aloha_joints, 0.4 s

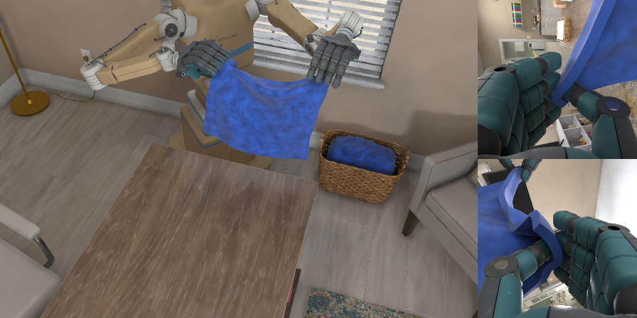R joints 21 76 140 0 -32 97, 559 -231 1236, 86 40 32, -18 -36 91, 0, tips 0 -16 180, 43 5 184, 14 5 184, -14 5 184, -43 5 184. L joints 81 25 65 67 -71 -20, 801 28 1250, 58 -77 -25, -20 15 -97, 0, tips 0 16 180, 43 -5 183, 14 -5 183, -14 -5 183, -43 -5 183. Torso joints 366. Camera 1728 -751 2145, -61 31 -73, 45 89 0
[1.417, 0.434, 1.131, 1.165, -1.239, -0.344, 0.00, 0.000, 0.016, 0.180, 0.043, -0.005, 0.183, 0.014, -0.005, 0.183, -0.014, -0.005, 0.183, -0.043, -0.005, 0.183, 0.371, 1.333, 2.436, -0.004, -0.553, 1.701, 0.00, 0.000, -0.016, 0.180, 0.043, 0.005, 0.184, 0.014, 0.005, 0.184, -0.014, 0.005, 0.184, -0.043, 0.005, 0.184, 0.366]

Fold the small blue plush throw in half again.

[1.422, 0.437, 1.109, 1.188, -1.243, -0.371, 0.00, 0.000, -0.010, 0.167, 0.043, 0.005, 0.179, 0.014, 0.005, 0.179, -0.014, 0.005, 0.179, -0.043, 0.005, 0.179, 0.370, 1.344, 2.438, -0.018, -0.560, 1.713, 0.00, 0.000, 0.009, 0.168, 0.043, -0.006, 0.178, 0.014, -0.006, 0.178, -0.014, -0.006, 0.178, -0.043, -0.006, 0.178, 0.366]
